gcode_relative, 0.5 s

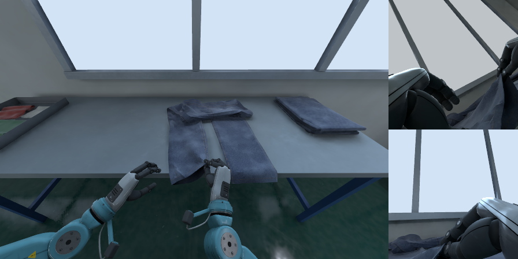R 478 -48 74, 87 34 -36, 49 -58 64, 0, tips 14 40 125, 22 48 125, 2 49 125. L 432 136 53, 60 -58 -55, -52 25 -82, 41, tips 15 -19 124, 21 -75 126, 4 -75 126. Base. Head 0 40. Camera 199 0 465, 77 0 -64, 0 -100 0

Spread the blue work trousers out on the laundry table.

T1 G91 G1 X-1.3 Y-1.5 Z5.7 A16.4 B1.6 C-1.9 S0.4
T2 G91 G1 X0.0 Y0.0 Z0.0 A0.0 B0.0 C0.0 S41.6
